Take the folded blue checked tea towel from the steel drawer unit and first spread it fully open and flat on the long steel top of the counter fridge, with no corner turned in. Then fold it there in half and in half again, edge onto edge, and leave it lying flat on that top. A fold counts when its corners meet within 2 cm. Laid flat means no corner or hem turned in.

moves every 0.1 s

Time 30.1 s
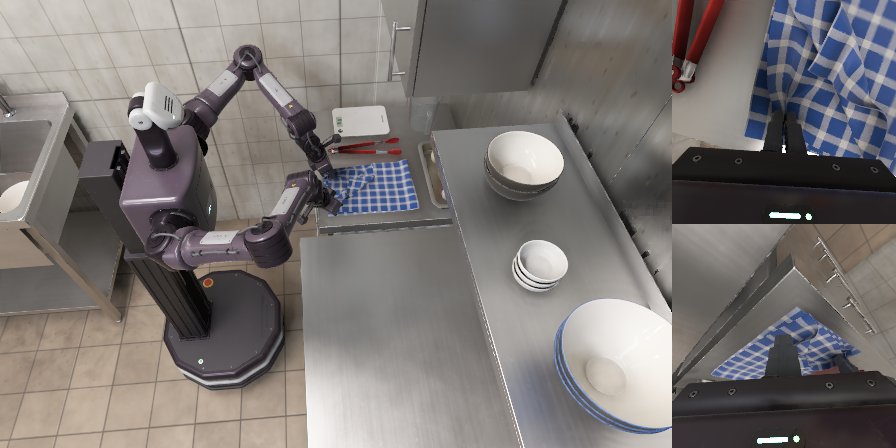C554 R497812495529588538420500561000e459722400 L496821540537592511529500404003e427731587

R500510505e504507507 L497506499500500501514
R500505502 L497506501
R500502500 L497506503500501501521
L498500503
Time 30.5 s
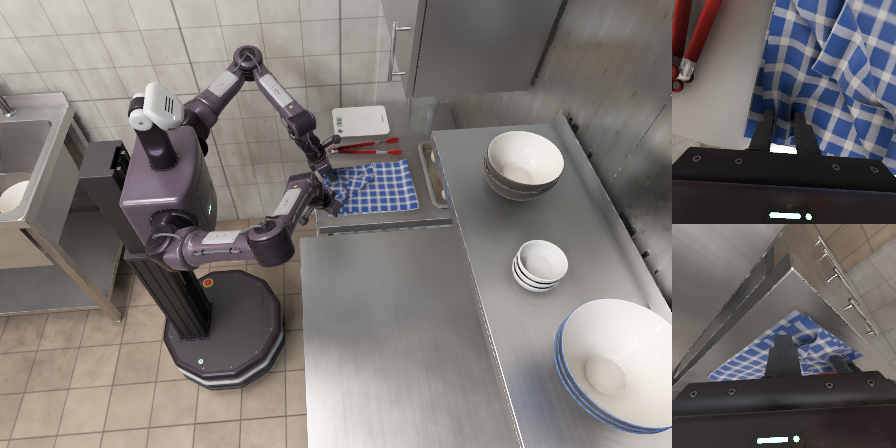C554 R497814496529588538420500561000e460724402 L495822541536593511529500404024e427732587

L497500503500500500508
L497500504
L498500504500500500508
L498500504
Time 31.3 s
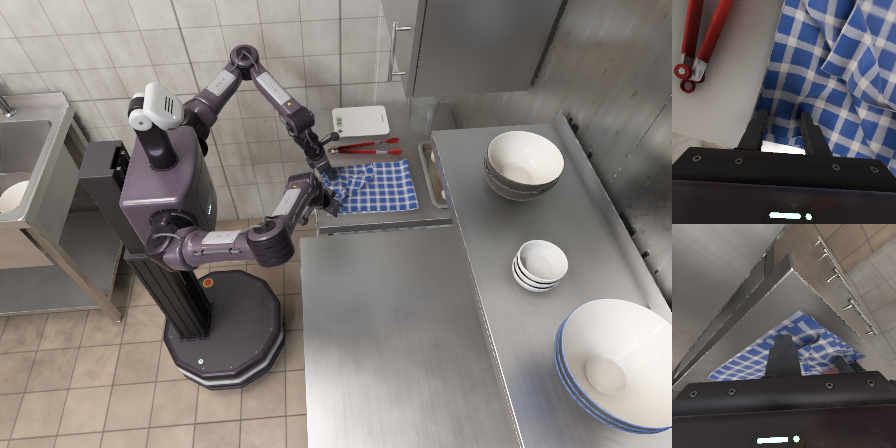C554 R497814496529588538420500561000e460724402 L494822544537592510529499404040e424733590

L498500501
hold
hold
R498506502
R496513505
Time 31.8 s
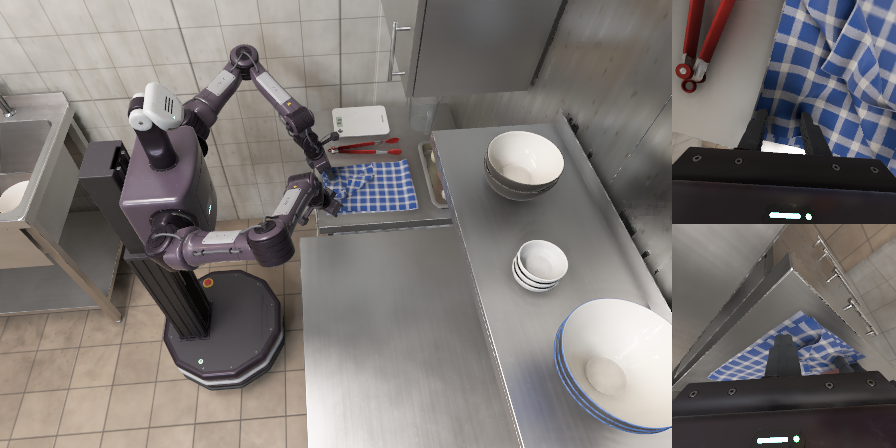C554 R497815496529588538420500561000e460724402 L494822544537592510529499404040e423733590

R495516506
R496515506
R496509503
hold
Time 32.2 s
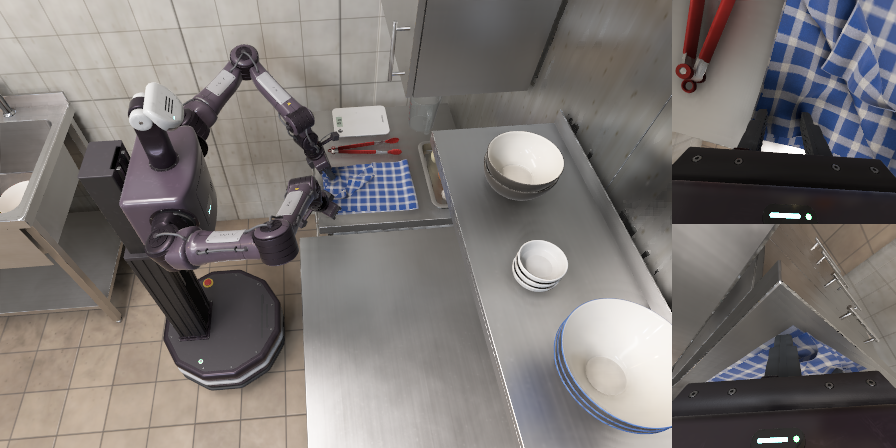C554 R495821499529588538420500561000e462728405 L494822544537592510529499404040e423733590

hold
hold
hold
R500502499
R500504499
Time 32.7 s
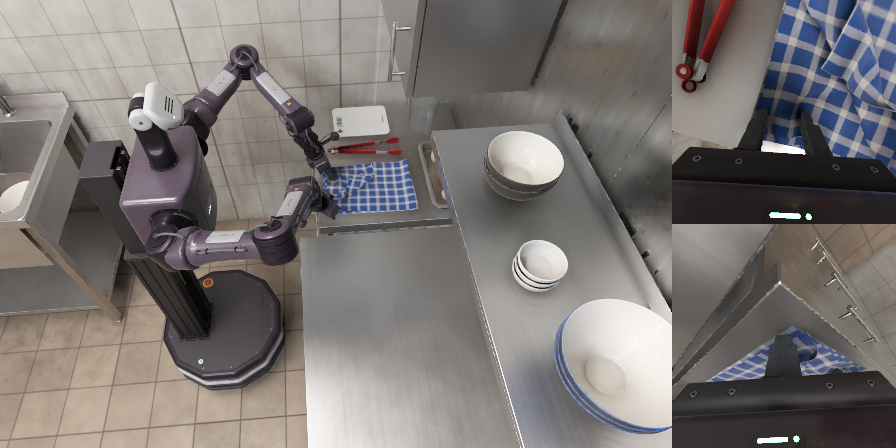C554 R495822499529588538420500561000e462728405 L494822544537592510529499404040e423733590

R499505499
R499505499
R499499499 L499499499500500500500
hold
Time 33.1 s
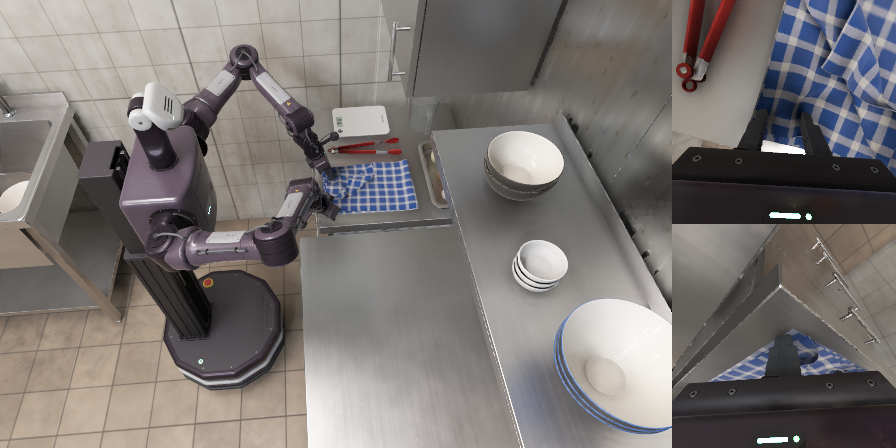C554 R495822499529587538420500561000e462729405 L494822544537592510529499404040e423733590

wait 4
R499500499
R499501499 L499499499500500500492
hold
hold
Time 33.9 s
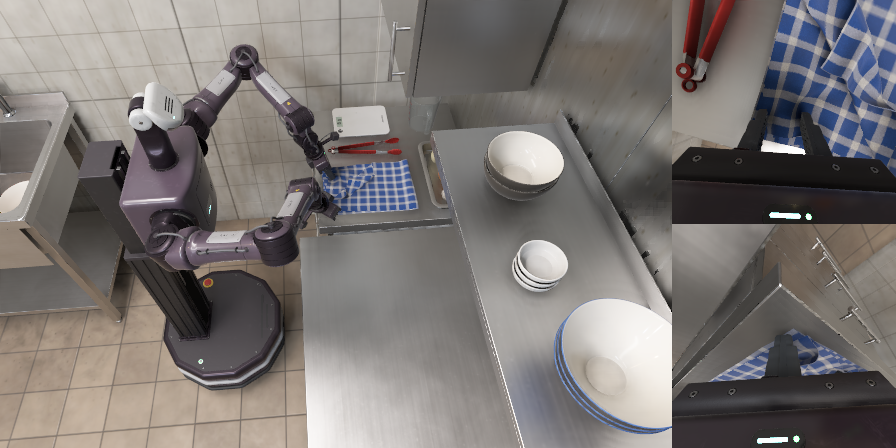C554 R495823499529587538420500561000e462729405 L494822544537593510529499404040e423733590

hold
hold
hold
L500499500500500500494
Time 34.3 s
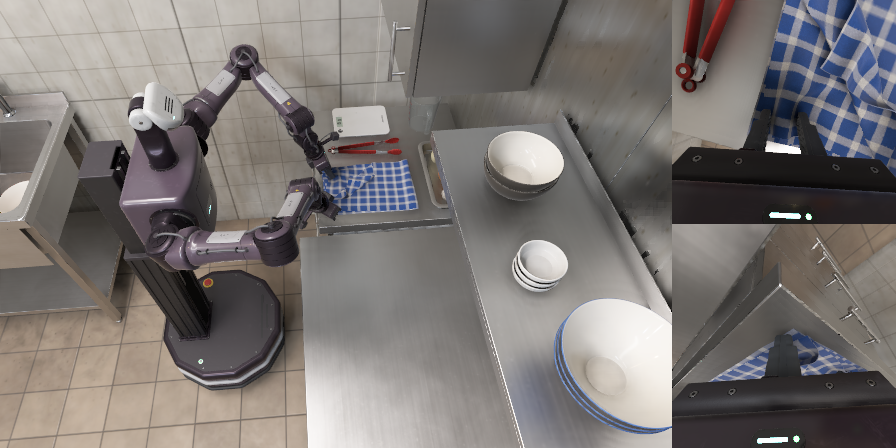C554 R495823499529587539420500561000e462729405 L494822544537593510529499404026e423733590

L499499501
L498499502501500500493
L498499503
L498499503500500500493
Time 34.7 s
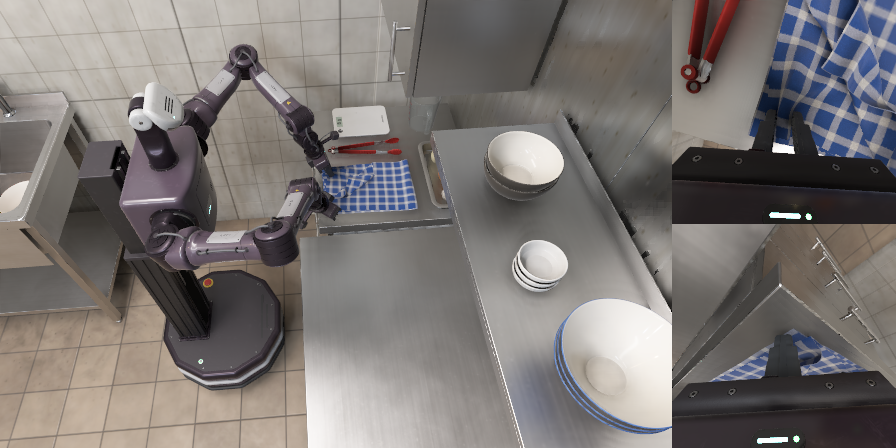C554 R495823499529587539420500561000e462729405 L494822545537592510529500404014e423733591

L498500503
L497501503500500500494
L498500504
L498501504501500500494
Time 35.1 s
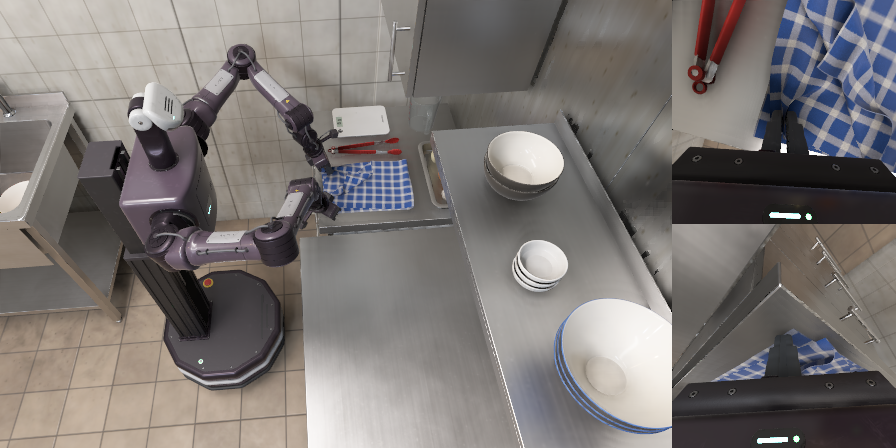C554 R495823499529587539420500561000e462729405 L493822547537592510528499404003e421734592

L498500503
L497500503
L497500503
L498500503
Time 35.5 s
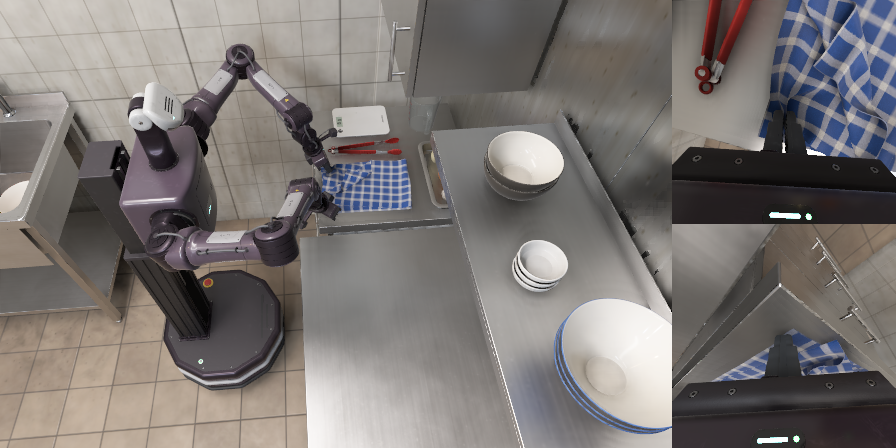C554 R495823499529587539420500561000e462729405 L493822549537592510529499404003e420734593

hold
L499500500
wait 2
L507485498
L516471496
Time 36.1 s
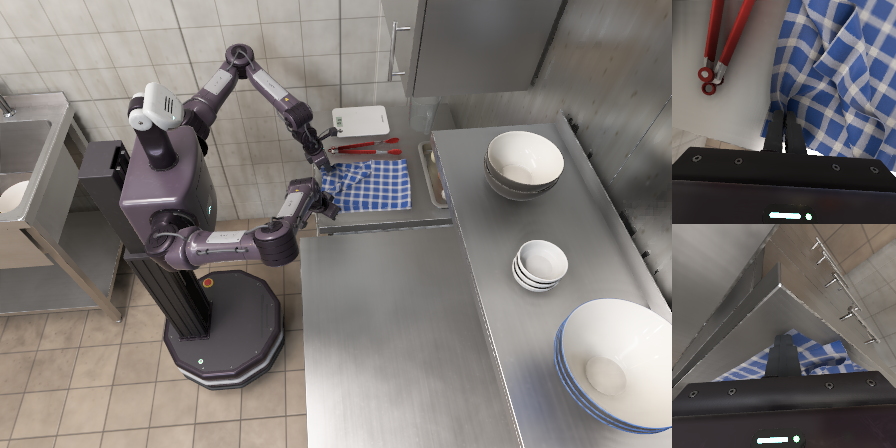C554 R495823499529587539420500561000e462729405 L494820549537592510529499404003e420733593

L520465494
L518467494
L511479496
hold
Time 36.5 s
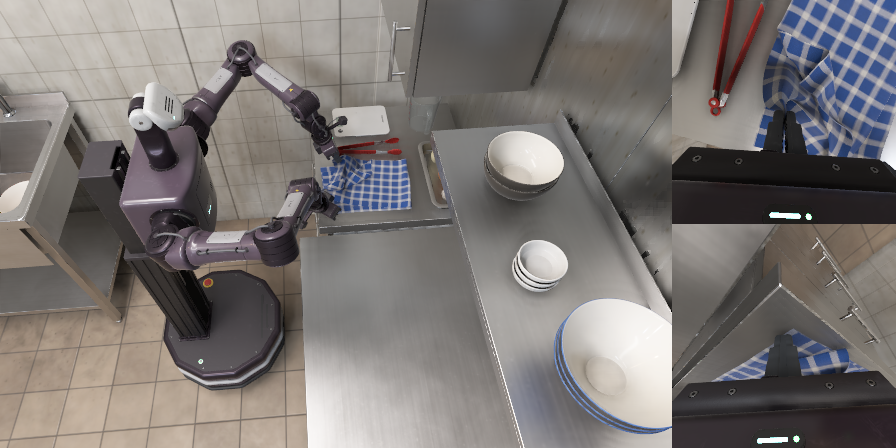C554 R495823499529587539420500561000e462729405 L501807547537592511528500404003e423729589

hold
hold
hold
hold
hold
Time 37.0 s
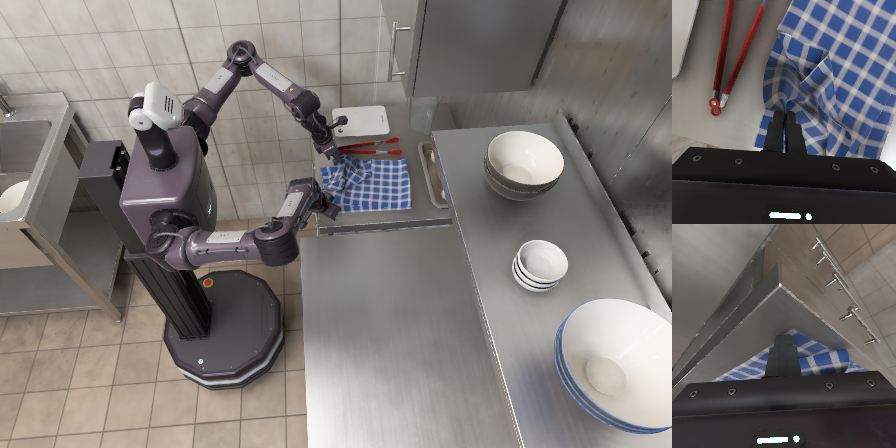C554 R495823499529587539420500561000e462729405 L502807547537592511528500404003e423729589

hold
R498497498 L503495501493488498500e499499500
R497493498 L506491502487476496500e497500502
R497490498 L507489502486473495500
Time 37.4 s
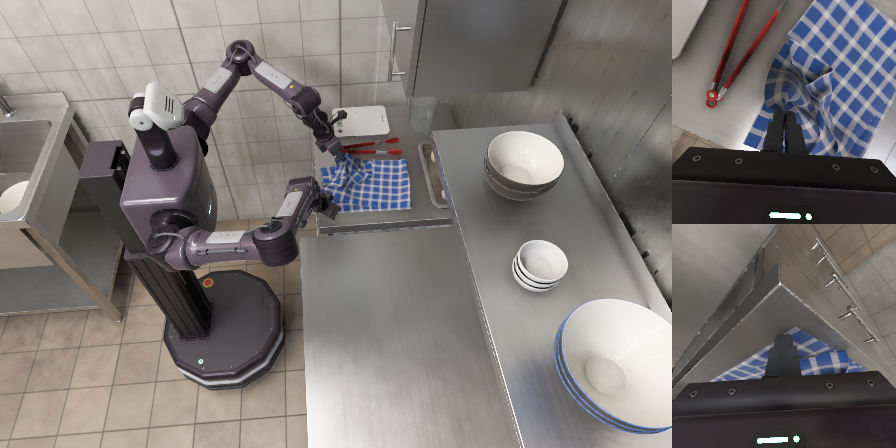C554 R495821498529588538420500561000e462728405 L503805548538592508545489411003e422728590

R496490498 L506490501486473496500
R497490498 L506490501485474496500
R498490498 L507490501485474496500
R497491498 L507490501485473497500
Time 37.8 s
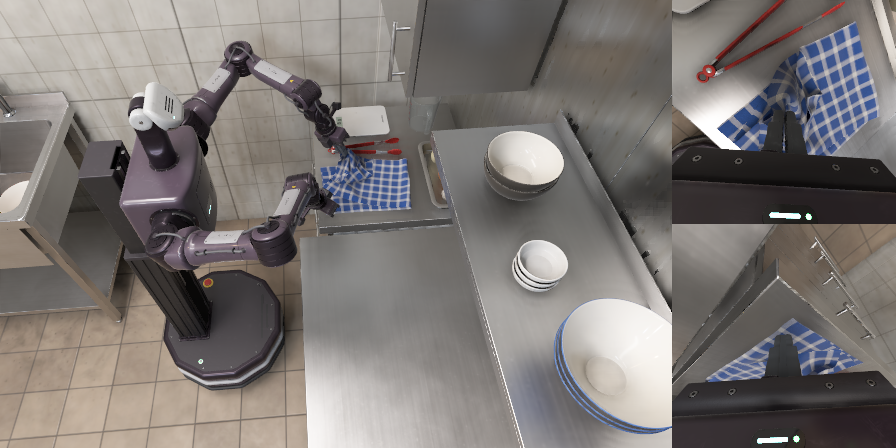C554 R494817498529588538420500561000e461726403 L507801549542591503578466447003e420731592

R497491498 L507490501485474497500
R497490498 L507490501485474497500
R496489499500500500510 L508490502485474497500e499501501
R494488504500500500508 L514485503486477494500e499499500
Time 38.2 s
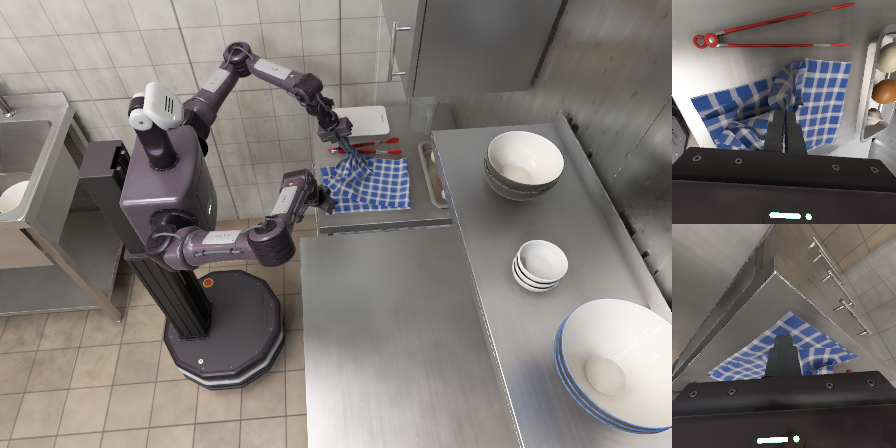C554 R493812498529588538421500561000e460724402 L512796550546589499588454490003e419732593

R491486511499500501522 L521479505488480491500
R486483519498500501500e499488522 L528473507492484488500
R484481526498500501530e499488529 L534468509495487486500
R486485533498501501500e500493536 L531468508496490486500
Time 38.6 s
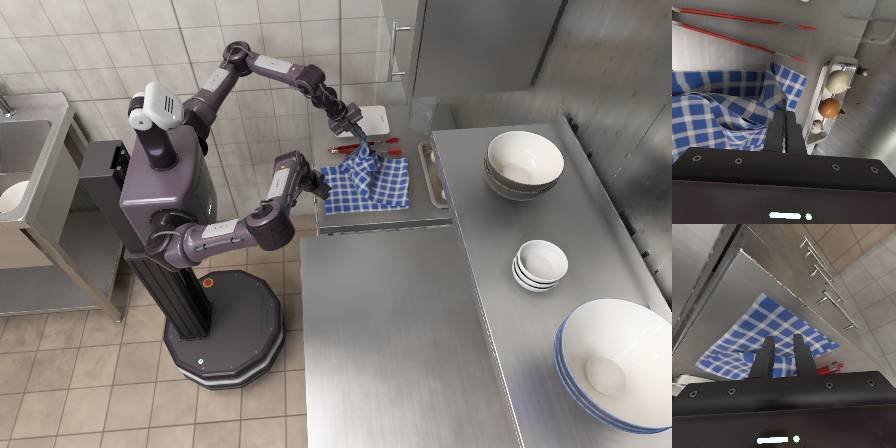C554 R487805508528589536421500561029e459720411 L525784554562579501578439517003e419731592

R492493538498501501500e500499542 L524473505497493487500
R500502543e500506546 L513478502498496490500
R506509545e499513547 L504482500499498493500
R509512545502500500500e497516546 L500484499500499494500
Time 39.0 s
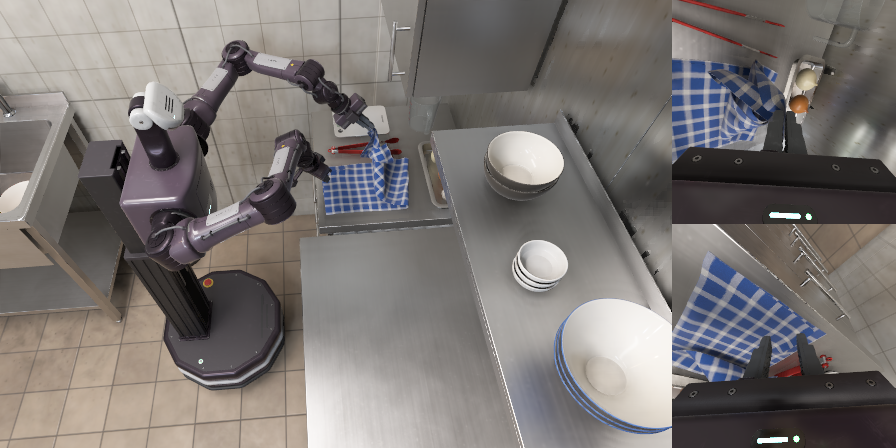C554 R487806525527590534421501561030e459721431 L530776555571570503568431523003e418731593

R510514542503500499512e495518542 L498487499500500495500
R512516534503499497500 L498492498500500497500
R512517525504499496500 L499496498
R508510512
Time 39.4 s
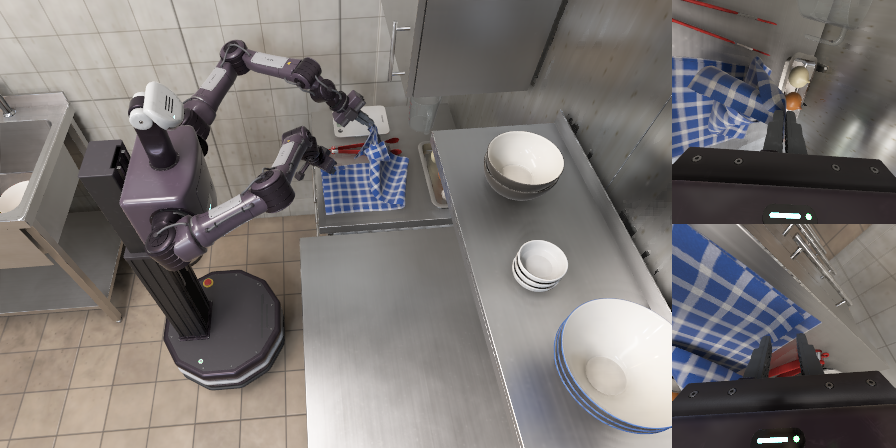C554 R493814542530587538421500561035e457729445 L530773555574567503565428523003e416731594

R503503502
R500499498
hold
hold
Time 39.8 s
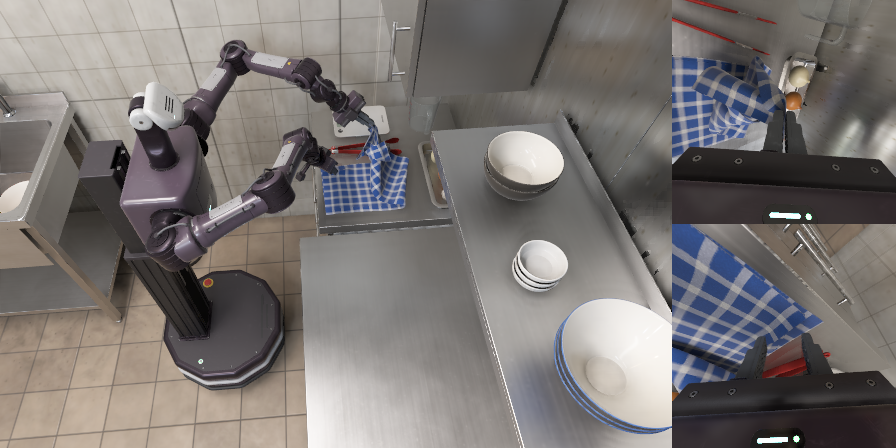C554 R493815543530587539421500561042e457730446 L530773555574567503565428523003e416731594

hold
hold
hold
L499499498
R499499498
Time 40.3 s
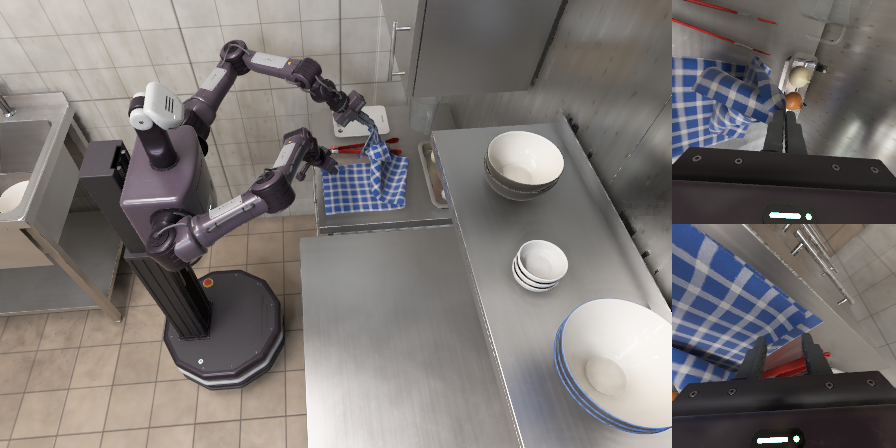C554 R493815543530587539421500561042e457730446 L530773555574567503565428523003e417731594

hold
hold
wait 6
R498501500503506499497
R498503501505512498495
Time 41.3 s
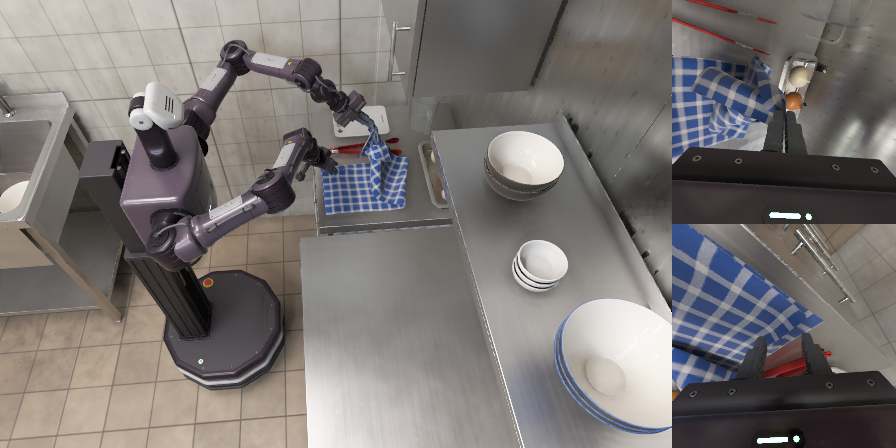C554 R494815542531587539421500562042e458730445 L531773555574567503565428523003e417731594

R498504501504514497500e502516506
R497504502502514498500e501522510
R498504501501513499500e499520512
R498505500500511499497e498519512
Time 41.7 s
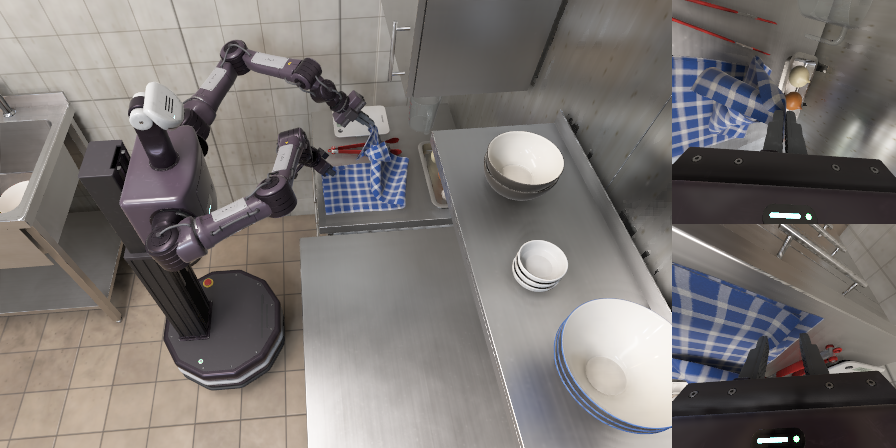C554 R493817544541584536436499577037e458738448 L530773555574567503565428523003e417731594

R499506498499507499500e498516509
R499508496499504500500e499513505
R500508495e501512500 L499498498
R500508495e502511499
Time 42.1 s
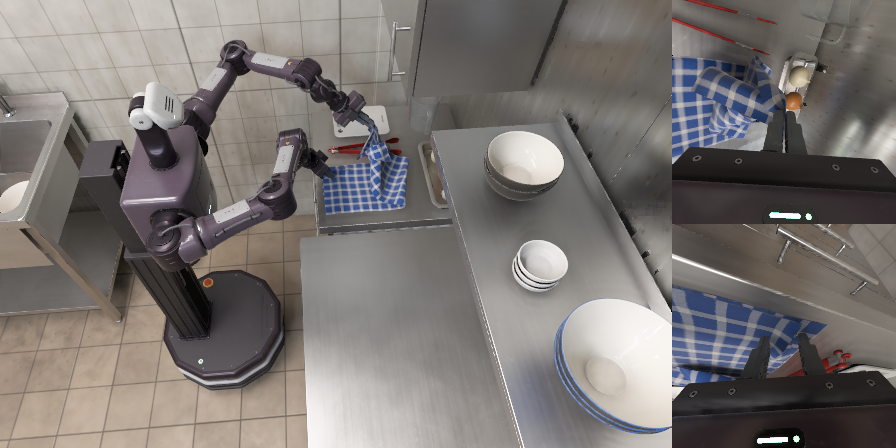C554 R493821543545584530444500583034e458743449 L530773555574567503565428523003e417731593

R500505496
hold
hold
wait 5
R499498499500500500490
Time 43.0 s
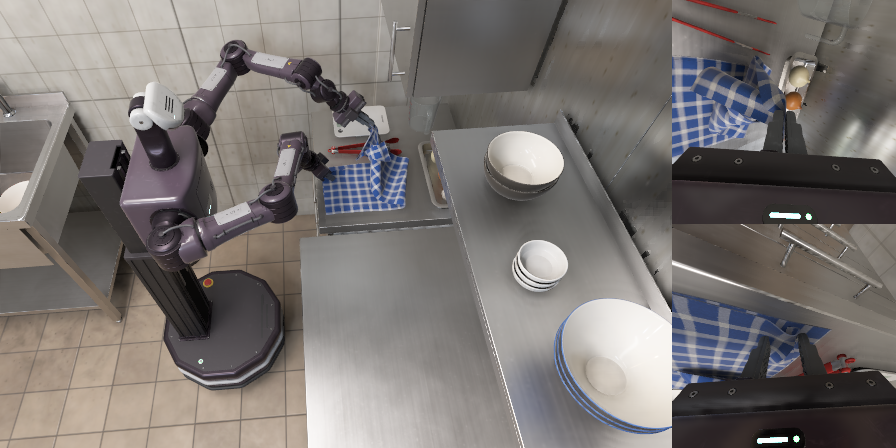C554 R493822542545584531444500583034e458745449 L531773555574567503565428523003e417731593

R499498499500500500490
R499499499500500500490
hold
R499499499500500499490
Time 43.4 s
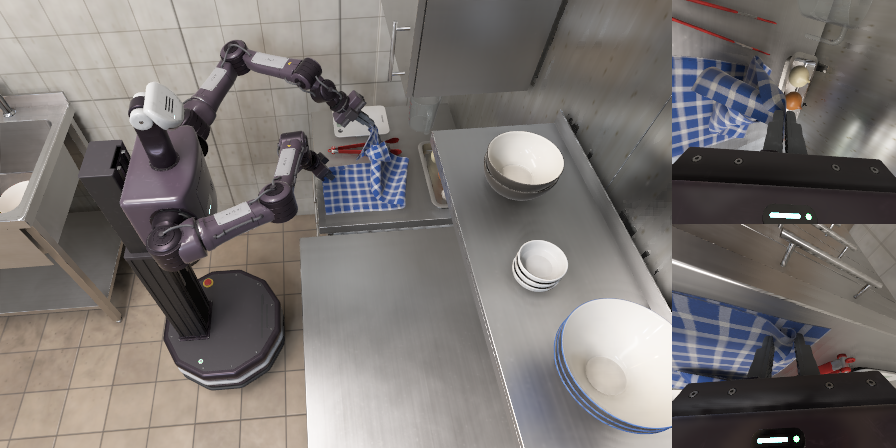C554 R493822542545584530444500583024e458745449 L531773555574567503565428523003e417731593

R499499499500500499490
R499499499500500500490
R499499498500500500493
R499499498500500500494
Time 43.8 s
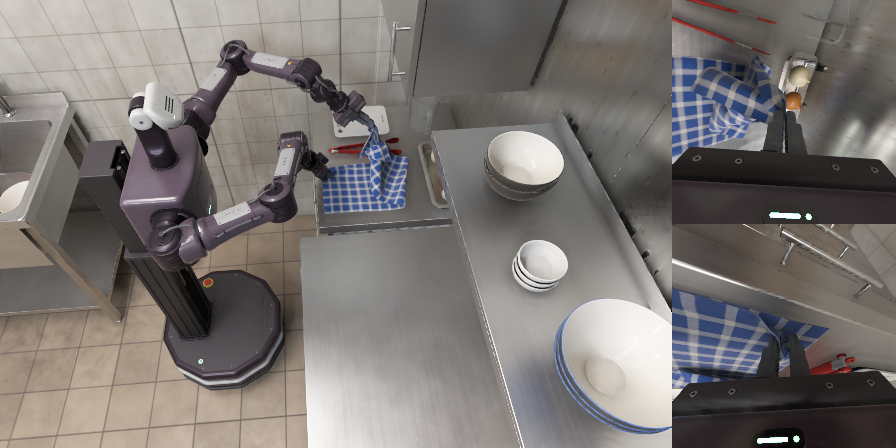C554 R493822542545584530444500583011e458745449 L530773555574567503565428523003e417731593

R499499499500500500495
R499499499500500500495
R499500499500500500495
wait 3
R501482494503500501500 L496490498496496497500
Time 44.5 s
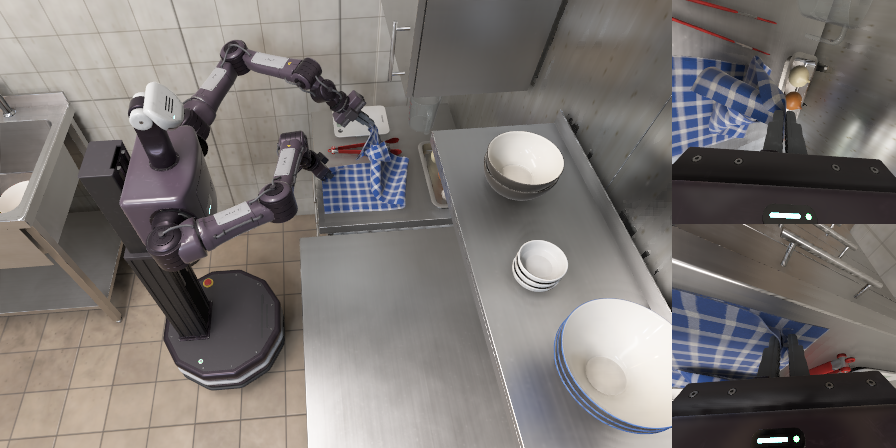C554 R493822542545584530444500583009e458745449 L530773555574567503565428523003e417731593

R504464490505499503500 L494481498492493494500
R505458486505499503500 L493476498491492494500
R503459483504499501500e506483477 L493477497491493494500
R501463476501499499500e504481475 L492480496492495495500
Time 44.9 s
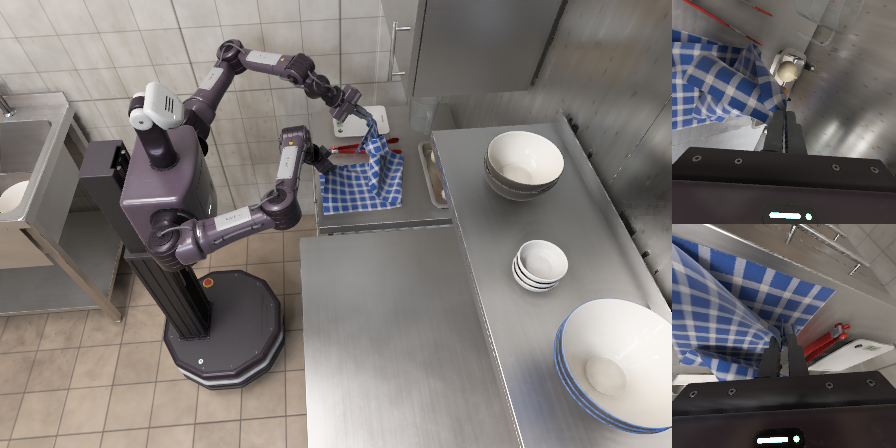C554 R495805537542583537443493582009e462738437 L528764554579561502555426539003e413731596

R500467469499499498500e503481473 L490483495492497497500
R498470461497500497500e502483471 L489484493493499497500
R497472456495501497500e500483471 L489484492493500498500
R496473455495502497500e497481471 L488484491493500498500
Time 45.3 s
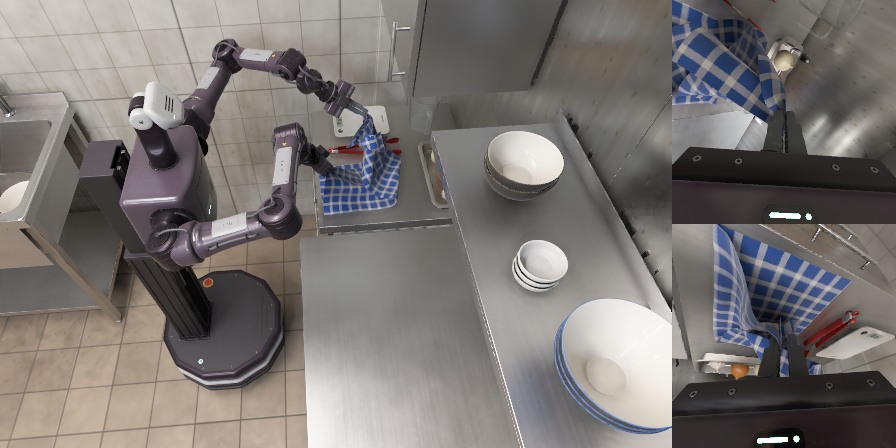C554 R495792520546582534442499582008e463729424 L524757552582558498551430549003e409732597

R496473455495502497500e492472471 L488484492493500498500
R496473455495502498500e487466470 L488485492493501498500
R496473455496503499500e483466469 L488484492494500498500
R496473454496503499500e480468468 L488485491494500499500
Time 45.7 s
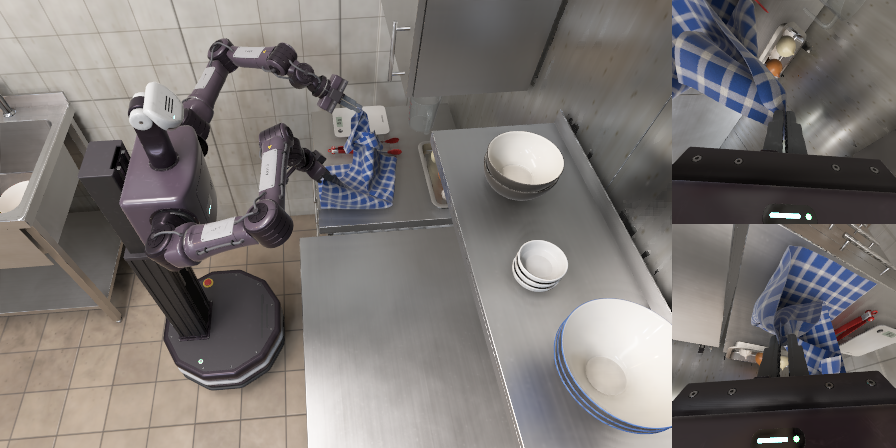C554 R493780501550582527445506583008e457715409 L519750549583554492549434556003e405733599

R497473454497503499500e476470467 L488485491494501499500
R497473454498503500500e474474466 L488485491494501498500
R496473455498503500500e471477467 L489485492493500498500
R496472455498503500500e472484467 L489484491493500499500
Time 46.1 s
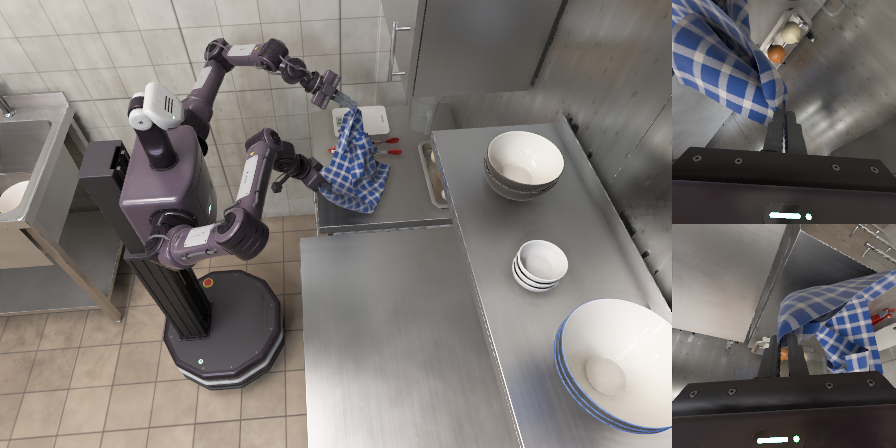C554 R493769483552583522448509585008e445703393 L515745546584552486548438561003e402733600

R497473455499503501500e470488466 L488485491494501499500
R498474454501503500500e470495464 L489485490494501498500
R499474454502503498500e474505462 L491485488494500498500
R500476454504503497500e476513461 L492485486494500499500
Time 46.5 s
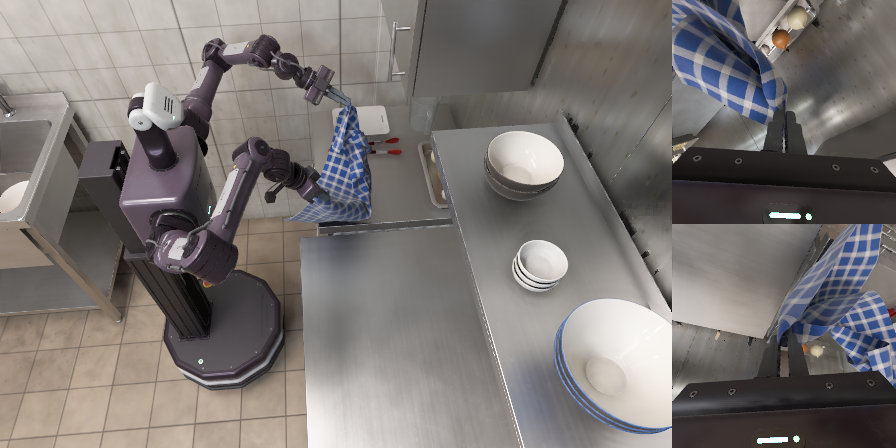C554 R492756461554582520453509588008e432702376 L510738541586548480547444568003e400733600

R502477453505503495500e475518460 L493486484494501499500
R503478452506503493500e474524461 L494486482493501498500
R504478453507504491500e473530463 L495485480492500498500
R505479453508505489500e473535466 L496486479492500498500
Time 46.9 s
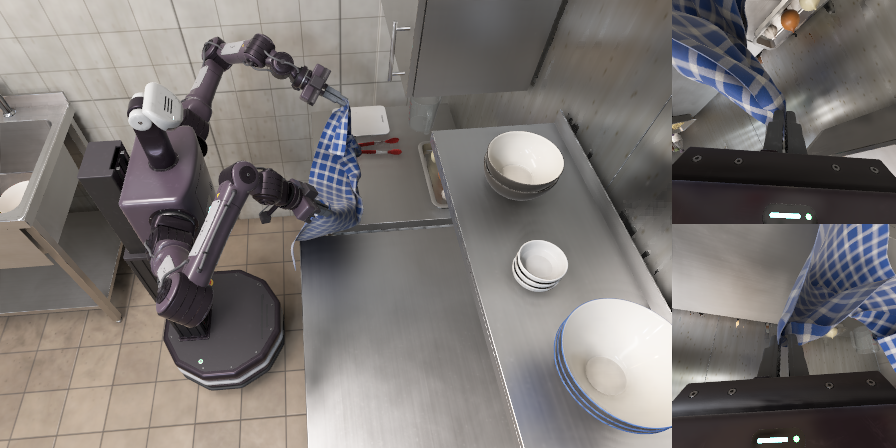C554 R493747443561575525457506590008e419712358 L508732535586544475547450573003e401732600

R506480452508506488500e473539469 L497486477492500498500
R508481452508507487500e475541475 L497486476492501498500
R508482452508509487500 L498487476491501498500
R507482452507510488500 L498487477491501499500
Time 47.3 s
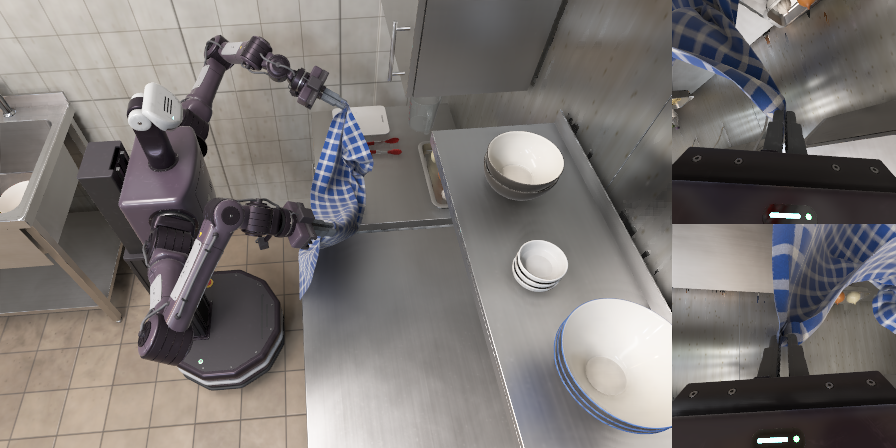C554 R497738421576559526466501594009e407731346 L507726525587538470546458578003e404729598

R507481453507510488500 L498486477491501499500
R508480453506511488500 L498486478491501499500
R508481453506512489500 L498487477491502499500
R507481453506512489500 L498487477491502499500
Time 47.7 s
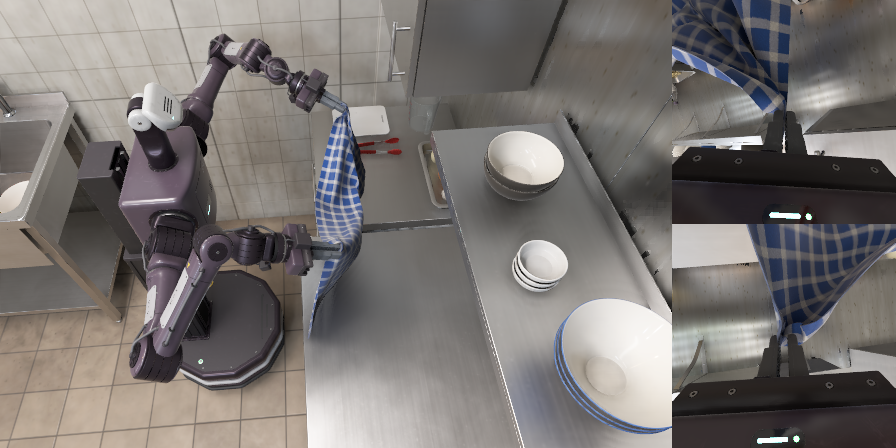C554 R501729397590540517484495599008e399745342 L506720513587532462547470583003e408727596

R507481453506513490500 L498487477490502500500e508492494
R507482453505513491500 L498487477490502500500
R508483454504513490500 L498488477489501500500
R509485454503512490500 L499490475488501501500
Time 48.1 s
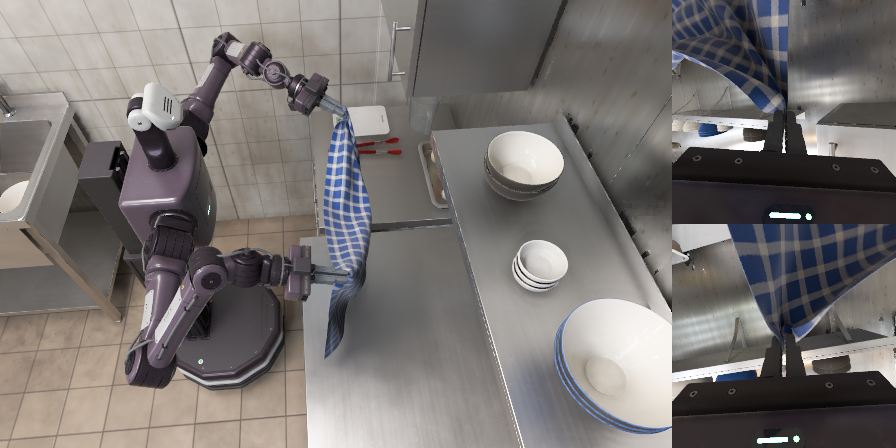C554 R505722376597525501502488599004e394753342 L506715502586526456549484586003e412724593

R510486454502511490500 L501492474486501501500
R512488455500510490500 L502493473484500501500
R512489456499510490490 L503495472483499501500
R512490456498511490500e496509501 L504496471481499502500e518498488
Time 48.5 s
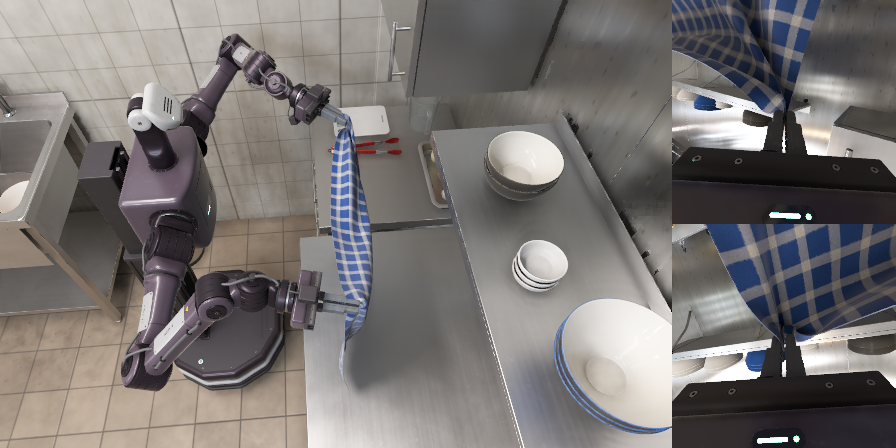C554 R511717355598511486516486598004e390757342 L508712489585517451549505587003e420723589

R513492456496512490500e498507501 L505497471479499502500e519499486
R514492456495513490500e498502500 L506499470478499503500
R515494457495514491500e502496500 L506500470477499504500
R515493457495516493500e508491499 L506500470475499504500
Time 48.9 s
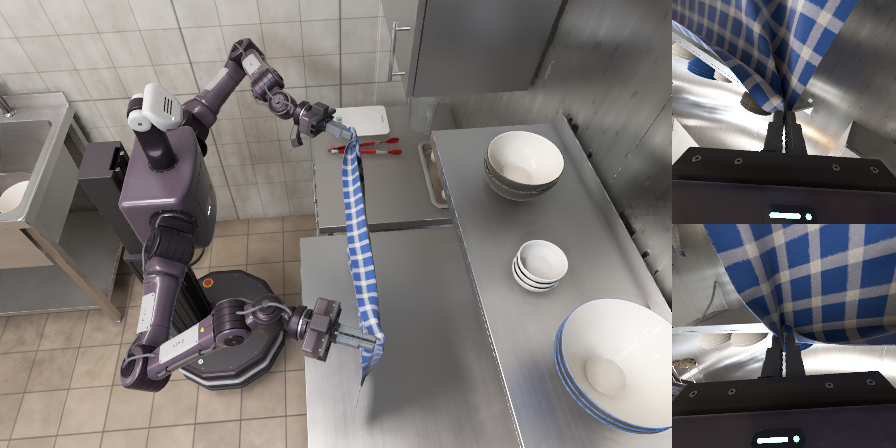C554 R518714334594496467533489594003e390759342 L511712475586504449546537581003e429723582

R513494460495517494500 L505500473477499504500
R506495476497511496500 L502500485486499503500
L499499497495500501500
L497497504
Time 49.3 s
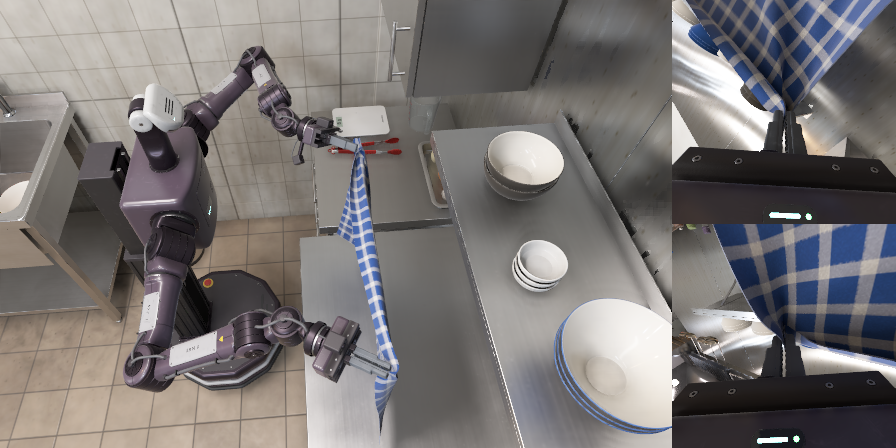C554 R522713323588489453546491588003e392756342 L513712466586497449543557570003e436726577

R497497502
hold
hold
hold
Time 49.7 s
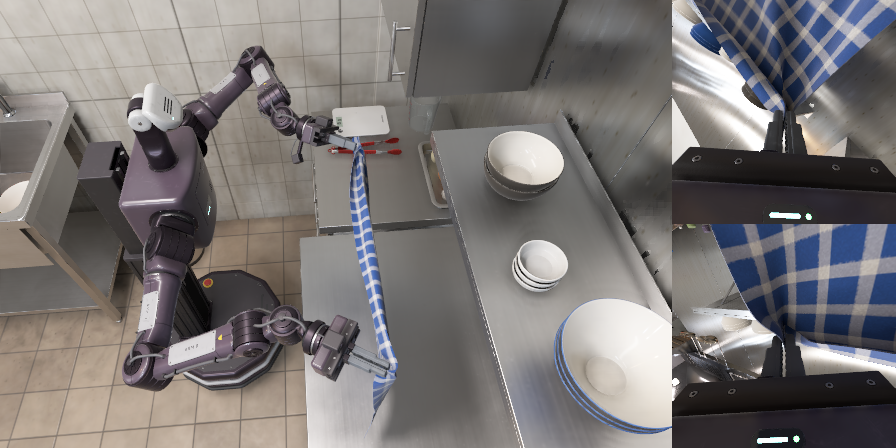C554 R522713323587489453546491588003e392756342 L513712466586496449544557570003e435726577

hold
hold
hold
hold
